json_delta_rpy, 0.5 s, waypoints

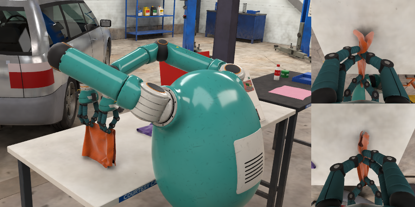R 351 131 161, 9 -3 -100, -1 100 -3, 0, tips 0 -8 144, 12 6 143, -12 4 147. L 462 129 158, -11 -3 -99, 0 -100 3, 0, tips 0 3 144, 12 -15 144, -12 -9 147. Base. Camera -703 1018 717, 64 -71 -30, -73 -68 4

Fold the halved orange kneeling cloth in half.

{"right": {"position": {"x": -2.1, "y": -77.3, "z": -61.6}, "rotation": {"roll": -6.4, "pitch": 0.1, "yaw": -0.3}, "thumb": {"thumb_x": 0.0, "thumb_y": 25.3, "thumb_z": -15.7}, "index": {"index_x": 0.0, "index_y": -13.8, "index_z": -6.9}, "middle": {"middle_x": 0.0, "middle_y": -24.5, "middle_z": -13.6}}, "left": {"position": {"x": -0.2, "y": -78.3, "z": -58.0}, "rotation": {"roll": -6.3, "pitch": -0.2, "yaw": 0.2}, "thumb": {"thumb_x": 0.0, "thumb_y": -23.9, "thumb_z": -16.0}, "index": {"index_x": 0.0, "index_y": 11.6, "index_z": -4.3}, "middle": {"middle_x": 0.0, "middle_y": 25.4, "middle_z": -12.8}}, "base": {"forward": -0.1, "left": -0.1, "turn_left": 0.0}}
